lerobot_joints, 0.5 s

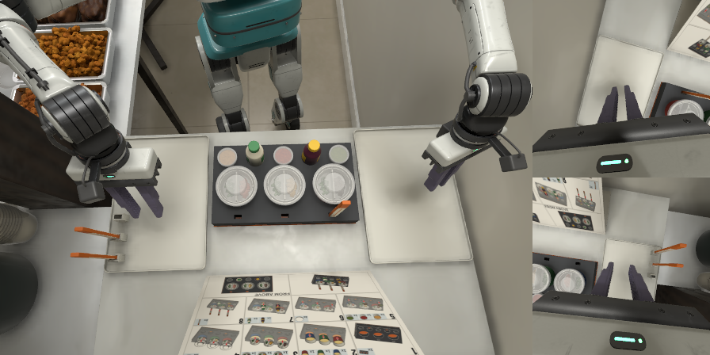R joints 119 53 -109 84 93 -83 45, 578 -373 217, 30 -8 -95, -27 -96 0, 36. L joints 106 18 -112 42 -75 77 -149, 694 240 168, 26 4 -97, 15 -99 0, 16. Torso joints 359. Camera 762 -165 807, -29 7 -96, 30 95 -2
{"right_j1.pos": 118.6, "right_j2.pos": 53.2, "right_j3.pos": -108.7, "right_j4.pos": 84.0, "right_j5.pos": 93.3, "right_j6.pos": -83.2, "right_j7.pos": 44.6, "right_grip.pos": 28, "left_j1.pos": 105.9, "left_j2.pos": 18.2, "left_j3.pos": -112.0, "left_j4.pos": 42.1, "left_j5.pos": -75.1, "left_j6.pos": 77.2, "left_j7.pos": -149.3, "left_grip.pos": 13, "t1.pos": 358.8}

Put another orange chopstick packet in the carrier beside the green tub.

{"right_j1.pos": 117.8, "right_j2.pos": 56.8, "right_j3.pos": -107.1, "right_j4.pos": 64.8, "right_j5.pos": 96.0, "right_j6.pos": -91.1, "right_j7.pos": 22.3, "right_grip.pos": 28, "left_j1.pos": 105.8, "left_j2.pos": 18.2, "left_j3.pos": -112.0, "left_j4.pos": 42.1, "left_j5.pos": -75.1, "left_j6.pos": 77.1, "left_j7.pos": -149.3, "left_grip.pos": 13, "t1.pos": 359.3}
